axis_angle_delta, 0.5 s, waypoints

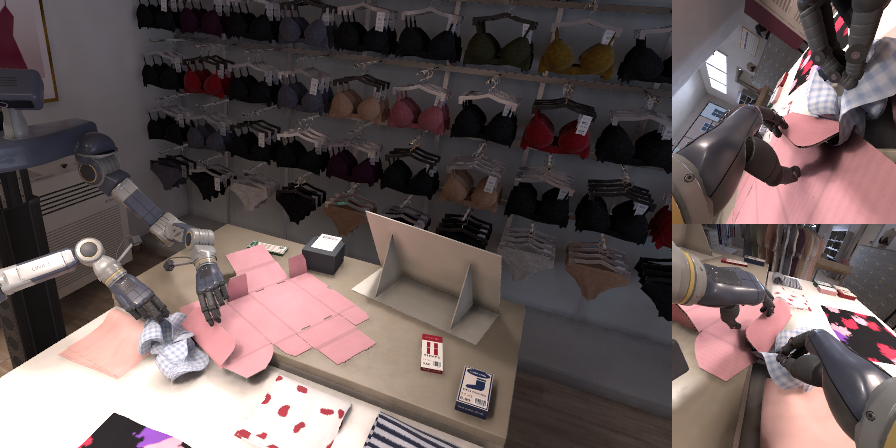R 591 -43 38, 23 36 -90, 95 -26 14, 0, tips 19 65 117, 25 68 125, 4 64 124, -10 43 56, -22 42 51. L 722 34 37, 49 -9 -87, -53 76 -38, 60, tips 15 -9 124, 25 -87 125, 6 -81 125, -10 -40 66, -21 -39 59. Base. Camera 1460 -783 820, -40 82 -41, 88 46 7

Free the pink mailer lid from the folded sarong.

right position: 0.0 0.0 0.0; rotation: 0.94 0.28 0.18 0.1; thumb: 0.0 1.0 -0.6; index: -0.3 -1.3 -0.4; middle: 0.1 -0.8 -0.5; ring: 0.0 0.0 0.0; little: 0.1 0.0 0.0
left position: 0.8 2.0 -0.1; rotation: -0.25 0.53 0.81 16.5; gripper: 5.9; thumb: 0.0 0.1 0.0; index: -0.2 0.6 0.0; middle: 0.0 -0.6 0.0; ring: -0.1 0.0 0.0; little: 0.0 0.0 0.0
base: 0.0 0.0 0.0
